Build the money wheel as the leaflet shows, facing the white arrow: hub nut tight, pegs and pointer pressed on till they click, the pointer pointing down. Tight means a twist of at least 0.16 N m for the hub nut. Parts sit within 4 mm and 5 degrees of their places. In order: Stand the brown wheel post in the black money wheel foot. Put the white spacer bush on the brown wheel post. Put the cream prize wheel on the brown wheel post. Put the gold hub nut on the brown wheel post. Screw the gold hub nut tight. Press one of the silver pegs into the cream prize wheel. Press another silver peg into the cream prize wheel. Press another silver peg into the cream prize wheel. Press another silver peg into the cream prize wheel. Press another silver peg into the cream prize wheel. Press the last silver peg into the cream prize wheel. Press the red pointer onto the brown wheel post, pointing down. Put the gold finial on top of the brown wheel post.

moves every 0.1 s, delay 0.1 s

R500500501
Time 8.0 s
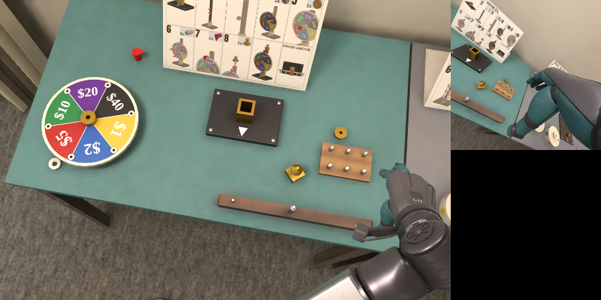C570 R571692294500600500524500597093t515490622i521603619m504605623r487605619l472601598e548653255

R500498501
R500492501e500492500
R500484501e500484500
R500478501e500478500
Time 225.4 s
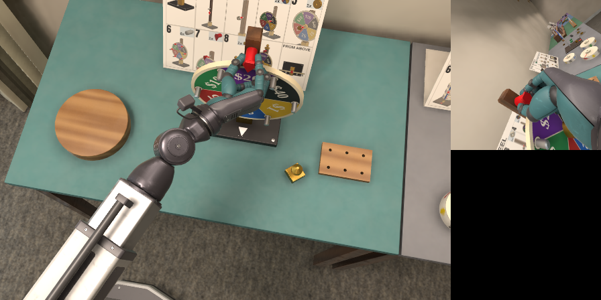C570 R511686363517504599598504483014t515534622i524564623m506561622r492528564l483531557e462687298

hold
Rm499493498
hold
R500500502
R500500500498499498500
R500499498497498497500
R500499499498499498500
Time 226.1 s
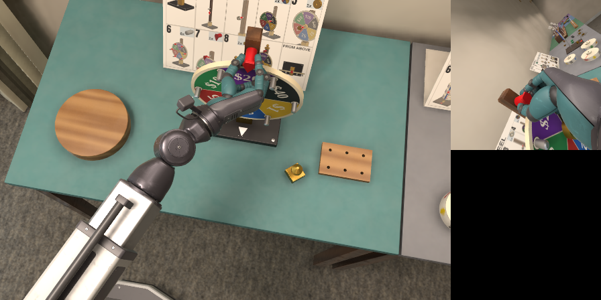C570 R511686363516505599599502484013t515534622i524564623m506560622r492528564l483531557e462687297

Rt502512496i499493499m500495498
R500500500t501504499i500498500m500499500r500500499
R500499499t500499500i500501500m500501500r500499500
Ri500502500r499500500
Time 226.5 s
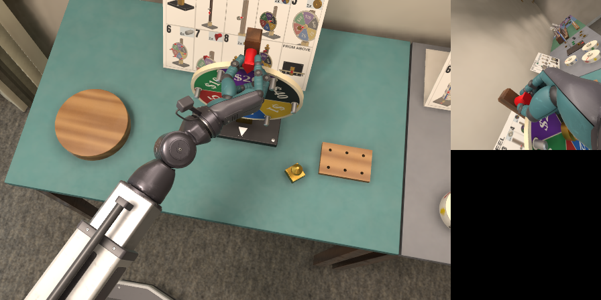C570 R511686362515506599599501485015t515532623i524564623m505561623r492528564l483531557e462687296

Ri500501500m500501500r500501500
R500500501t500500499i500501500m500501500r500501500
Rt501497500i500504500m500503500r500500499
Rt501492500i500507500m501508500r500500503l500500502
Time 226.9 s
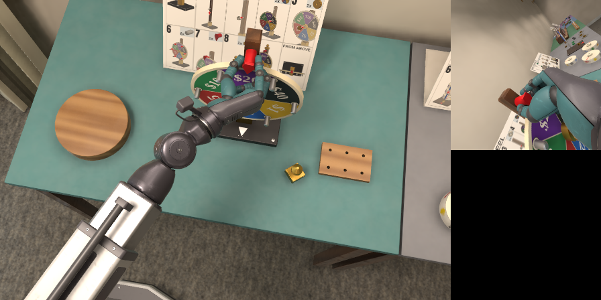C570 R510686362515506599599501485018t514531622i524566623m505563623r492529565l483531557e462687296

Rt501490500i500510500m501513500r499501507l500500508
Rt500491500i500508500m501510500r499501506l500499508
Ri500504500m500505500l500501506
Rt500498500i500500499r500501503l500500502
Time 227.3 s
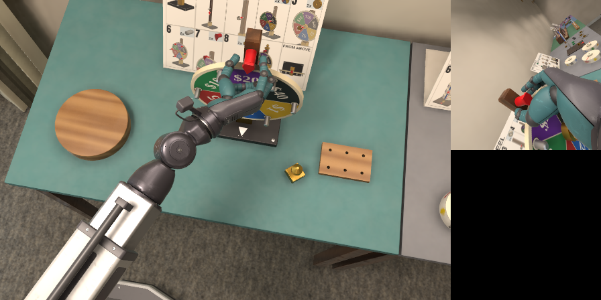C570 R510685362515506599599501485040t515521622i524576623m506575623r492529572l482531564e462687296

Ri500499500r500501503l500501502
R499500494i500499500r500501503l500501503
R497500482r500501503
R497503473499499497500t500497500i500503500m500503500r500501503l500501502
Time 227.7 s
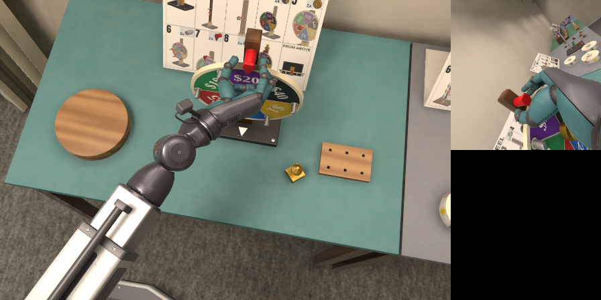C570 R510685360515506599599501485041t515520622i524575623m506575623r492531575l482532566e462687295

R501508470497497493500t500493500i500507500m500507500l500501502
R506516473494495490500t500493500i500507500m500507500l500500503
R510525479491494489500l500500503
R513528484489494489500l500500501
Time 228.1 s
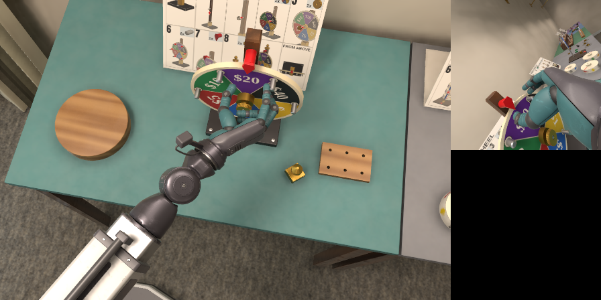C570 R511691347511511599599488490054t515513622i524582623m506582623r492531578l482532569e462691282

R515527486488494489500l500500501
R516528489488494491500
R516532491486494495500
R516535493484494497500
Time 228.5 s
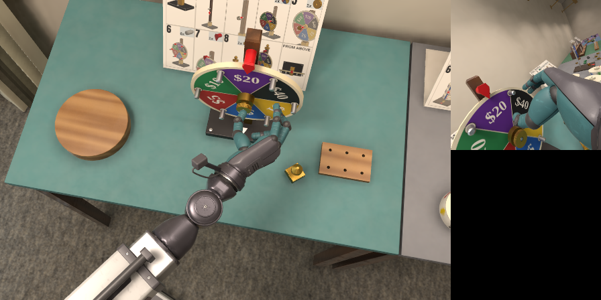C570 R518703341504527596596473503056t515512622i524583623m506583623r492531578l482532570e471698275

R517534494484495497500
R518529495484495496500
R518525496484495496500
R517523495483495497500
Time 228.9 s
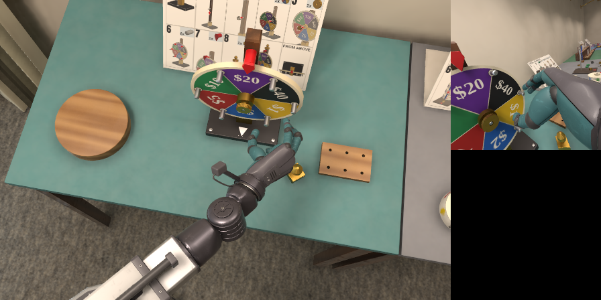C570 R525718338499549587594470518056t515512622i524583623m506583623r492531578l482532570e481702272

R516522494483496498500
R515521496483496498500
R515521498483496498500
R514520498483497498500
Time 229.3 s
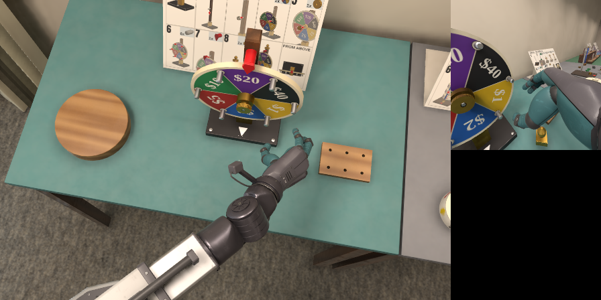C570 R532729335496569572591473532056t515512622i524583623m506583623r492531578l482532570e490702273

R513519498483498498500
R512518499483498498500
R512518499482498498500
R511519499482498499500
